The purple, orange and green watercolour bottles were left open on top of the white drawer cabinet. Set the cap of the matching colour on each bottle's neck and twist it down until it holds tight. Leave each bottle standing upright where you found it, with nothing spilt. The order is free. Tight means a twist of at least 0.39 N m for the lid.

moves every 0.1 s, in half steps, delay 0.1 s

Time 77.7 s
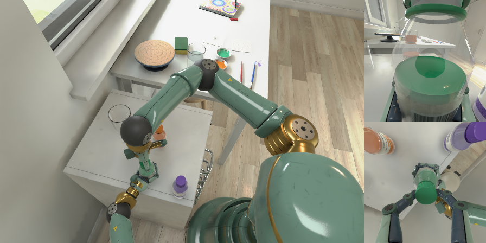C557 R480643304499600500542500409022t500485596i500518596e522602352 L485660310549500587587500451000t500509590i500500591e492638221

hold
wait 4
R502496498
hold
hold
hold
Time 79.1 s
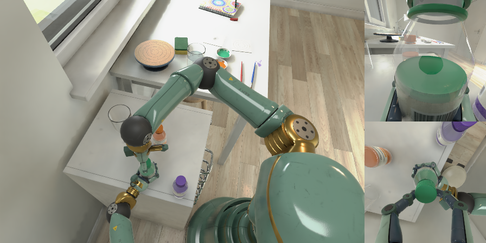C557 R480643304499600500518500402022t500485595i500517596e522600352 L485660310550500587587500450000t500509590i500500591e492638221

hold
R502496500500510500500
R502496500500518500500
R504496499500514500500
hold
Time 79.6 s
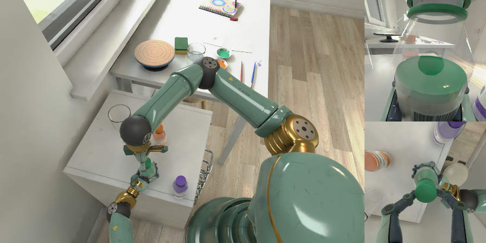C557 R480643304500600500510500401021t500485595i500517596e522600352 L485660310550500587587500450000t500509590i500500591e492638221

hold
R502498498500506500500
R502498498500510500500
R504496499500508500500
R504496499
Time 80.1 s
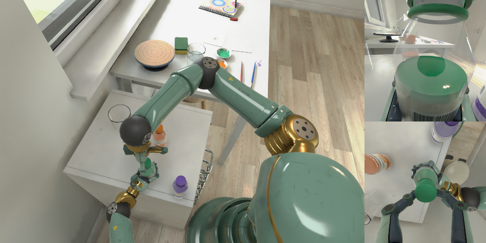C557 R480643304500600500505500400021t500485595i500517596e522600352 L485660310550500587587500450000t500509590i500500591e492638221

hold
hold
R504496499500510500500
R506496499500516500500
hold
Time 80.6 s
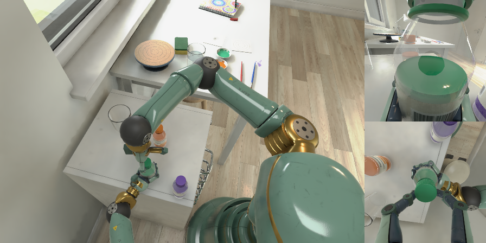C557 R480643304500600500502500400021t500485595i500517596e523600352 L485660310550500587587500450000t500509590i500500591e492638221

Rt500533474i500459458
R506496499502502500500
hold
hold
Rt500527483i500463472
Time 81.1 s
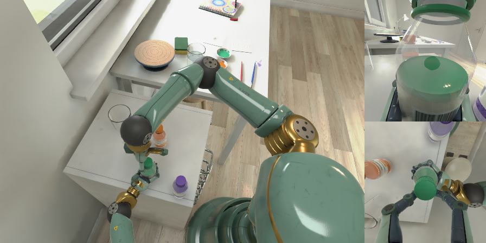C557 R480642304499600500497500400019t500486595i500516595e523600352 L485660310549500587587501451000t500509590i500500591e492638220

Rt500510496i500484494
Rt500499500i500501500
Rt500497500i500503500
Rt500496500i500504500
Rt500493500i500507500
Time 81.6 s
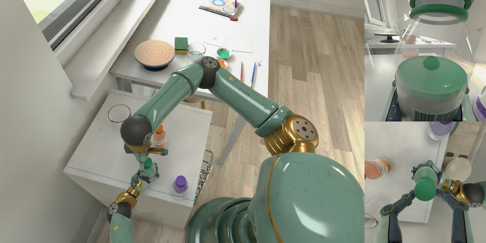C557 R480642304499600500497500400026t500482596i500518596e523600352 L485660310549500587587501451000t500509590i500500591e492638220

Rt500491501i500508501
Rt500494501i500505501
hold
hold
hold
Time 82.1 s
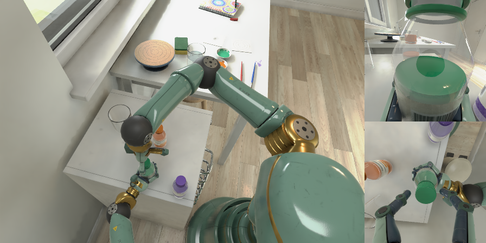C557 R481642304500600500497500400042t500473596i500526597e523600352 L485660310549500587587499451000t500509590i500500591e492638221

hold
hold
R502500498500480500500
R500500498500458500500
R500500498500436500500
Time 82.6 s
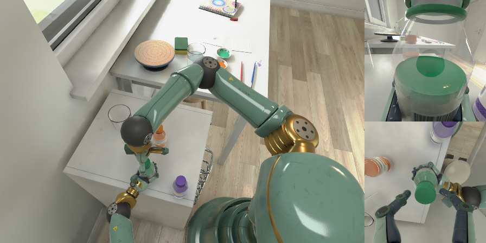C557 R480642304500600500507500400041t500473596i500526597e523600352 L485660310549499587587499451000t500509590i500500591e492638221

R500500498500418500500
R500500498500410500500
R500500500500408500500
R502500500500406500500
R502500500500408500500
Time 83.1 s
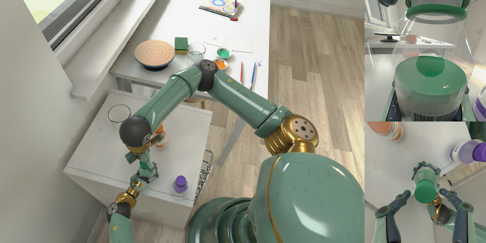C557 R480643303500600500576500435041t500473596i500526597e522602351 L485660310549499587587499451000t500509590i500500591e492638221

R502498500500412500500
R502498500500418500500
R502498500500436500500
R502498500500460500500
R502498500500480500500
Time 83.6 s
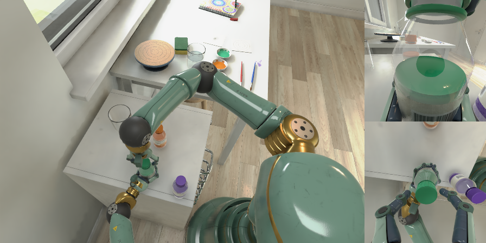C557 R480643303500600500600500500041t500473596i500526597e522604351 L485660310549500587587499451000t500509590i500500591e492638221

Rt500506500i500494500
Rt500512500i500488500
Rt500512500i500488500
Rt500505500i500495500
Rt500510496i500482493
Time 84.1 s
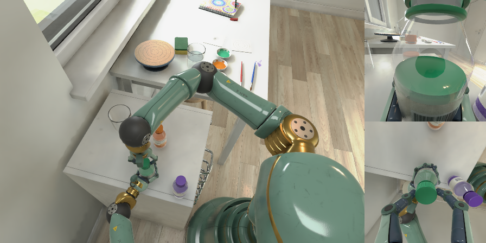C557 R481643303500600500600500506026t500482597i500520597e522604351 L485660310549499587587499451000t500509590i500500591e492638221

Rt500524486i500463476
Rt500534473i500457455
Rt500533474i500458457
Rt500534473i500457455
Rt500533475
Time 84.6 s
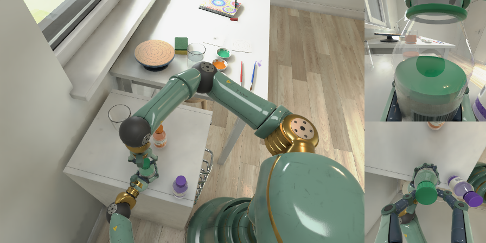C557 R481643303500600500600500506022t500485595i500518596e522604351 L485660310549500587587499451000t500509590i500500591e492638221

hold
hold
R504498499500540502500e500490498
R504498499500572502500
R504496499500554500500
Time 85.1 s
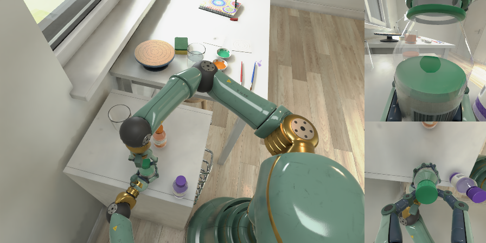C557 R481643303500600500599500487022t500485595i500518596e522603352 L485660310549500587587500451000t500509590i500500591e492638221

hold
hold
R502498500
R502498500500504500500
R502498500500510500500
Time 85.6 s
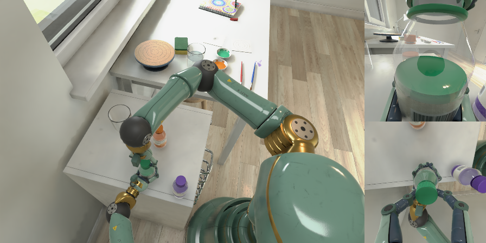C557 R480643303500600500596500472022t500485595i500518596e522603352 L485660310550500587587500450000t500509590i500500591e492638221

R504498497500516500500
hold
R502498500
hold
hold
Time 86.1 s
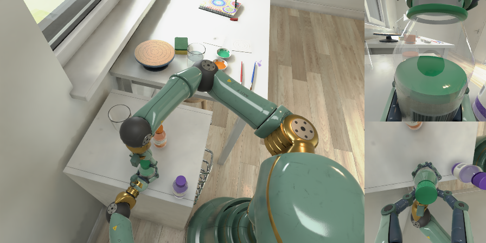C557 R480643303500600500594500466022t500485595i500518596e522603352 L485660310550500587587500450000t500509590i500500591e492638221

R504498499500508502500
R504496499500512502500
R502496500500510500500
hold
hold
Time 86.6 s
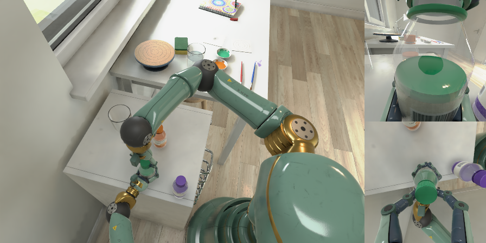C557 R480643303500600500593500462022t500485595i500517595e522603352 L485660310550500586586500450000t500509590i500500591e492638221

Ri500458458
R502498500500500500500t500531478i500459462 Lt500479485i500524484
R504498499500490500500t500527484i500462472 Lt500483490i500518492
R504498499500482500500t500524488i500465478 Lt500488494i500512496
R502498500500486500500t500521490i500467481 Lt500495498i500505498
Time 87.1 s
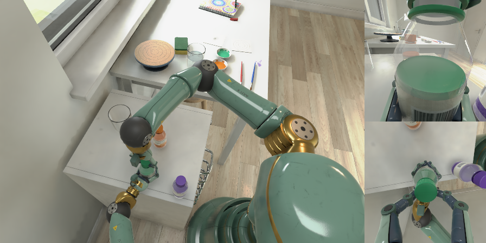C557 R481643303500600500594500466021t500485595i500517595e522603352 L485660311549500587587500451000t500509591i500499592e492638221

Rt500520491i500469484 Lt500500499i500501498
Rt500517493i500474488 Lt500502500i500500498
Lt500503500i500498499
Lt500518503i500477503
Ri500475488 Lt500531503i500460503
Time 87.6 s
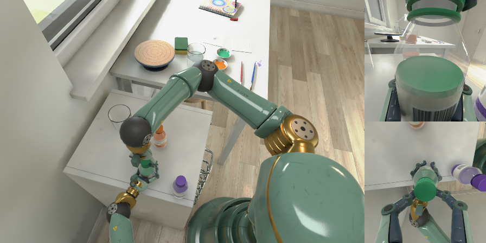C557 R481643303500600500596500471021t500484595i500516596e522603352 L485660310549500587587499451010t500515592i500494592e492638221

Rt500513495i500480492 Lt500536500i500455499
Rt500508498i500487496 Lt500516501i500477500
Rt500507498i500490497 Lt500500501i500495500
R504496501i500489497 Lt500496502i500501502
R510498513500498500500t500508498 Lt500504501i500496501
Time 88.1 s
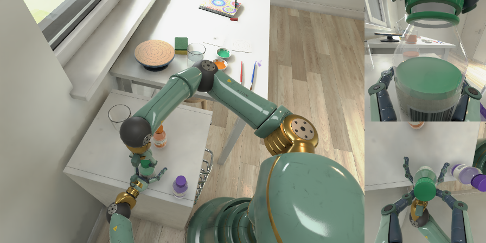C557 R481643303500600500596500470023t500483596i500517596e522603352 L485660310549500587587499451077t500544596i500456596e492638221

R518498526500494500500
R531498548500492500500
R546496566500490500500
R561498572500488500500
R569498571500488500500
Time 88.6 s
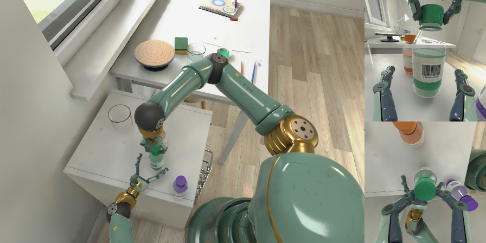C557 R489643315500600499597500477023t500483596i500517597e530604360 L485660310549500587587499451083t500549597i500451596e492638221

R569498571500488500500
R566500573500488500500
R549502582500488500500
R530504591500488500500
R512504595502488500500
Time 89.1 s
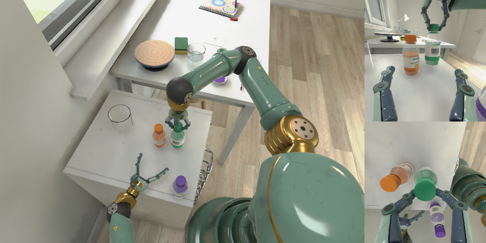C557 R504644336500600499599500488023t500483596i500517597e553607374 L485660310549500587587499451083t500549597i500451597e492638221

R500504595502488500500
R494506594500488500500
R492506594500488500500e517500504
R494506584500488500500e508500501
R496508569502490502500e504502501
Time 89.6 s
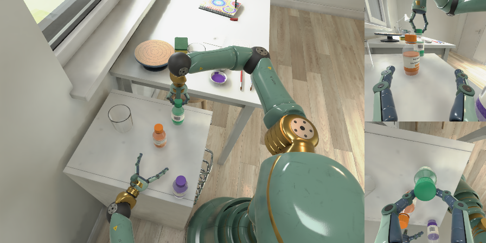C557 R503646363500600499600500499023t500483596i500517597e565609377 L485660311549500587587499451083t500549597i500451597e492638221

R497518547502492502500
R498524529500494500500
R502522512
R502514502
R502508498t500509497i500487496
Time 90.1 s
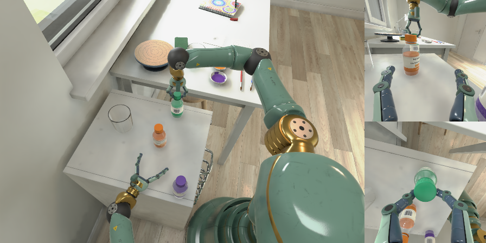C557 R503651372500600499600500505023t500483596i500517596e566611377 L485660310549500587587499451083t500549597i500451597e492639221

Rt500510496i500485495
Rt500512496i500483494
Rt500513496i500480493
Rt500510497i500484495 L499494494
Rt500503499i500495499 L483478466
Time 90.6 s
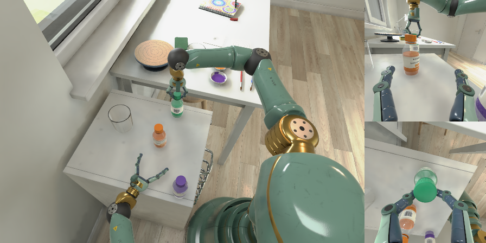C557 R503651372500600499600500505022t500484596i500517596e566611377 L485660310549500587587499451083t500549597i500451597e492639221

R503496495500496500500t500499500i500501500 L469466440
R508458483500472500500t500497500i500503500 L477474453
R511418468500450500500t500495500i500505500
R514410459500462500500t500490500i500510500
R516428459500486500500t500491501i500509501
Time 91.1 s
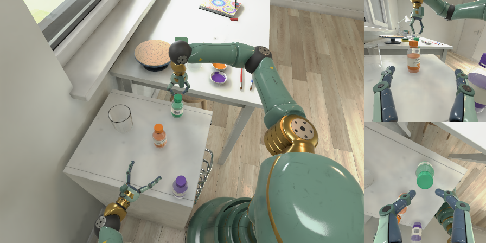C557 R504640368500600499596500528030t500480596i500520596e566609377 L480655302549500587587499451083t500549597i500451597e492635214

R510458474 L502498498
Rt500497500
hold
Rt500499500
hold
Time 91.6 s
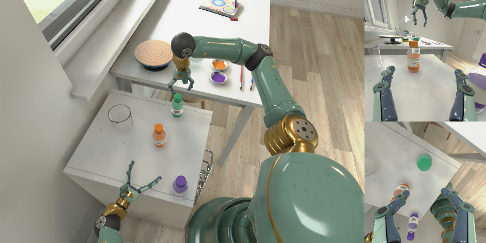C557 R506633364500600499595500530045t500472596i500528597e566607377 L480655302549500587587499451083t500549597i500451597e492635214

hold
hold
R501500496
hold
hold
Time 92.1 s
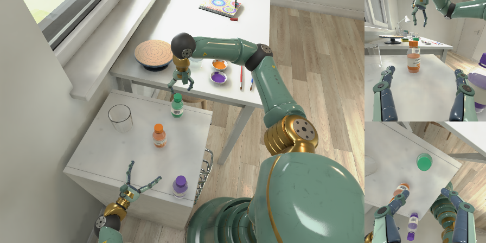C557 R506633364500600499595500530046t500471597i500528597e566607377 L480655302549500587587499451083t500549597i500451597e492635214

hold
hold
hold
hold
hold
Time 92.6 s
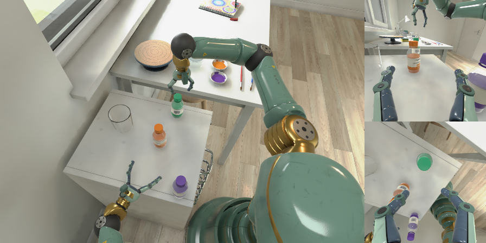C557 R506633364500600499595500530046t500471597i500528597e566607377 L480655302549500587587499451083t500549597i500451597e492635214

hold
hold
hold
hold
hold
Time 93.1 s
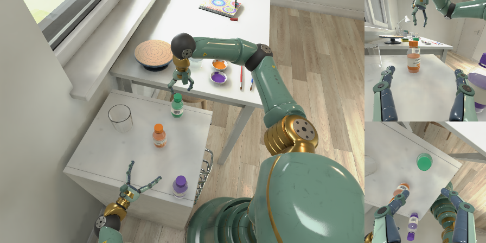C557 R506633364500600499595500530046t500471597i500528597e566607377 L480655302549500587587499451083t500549597i500451597e492635214

done
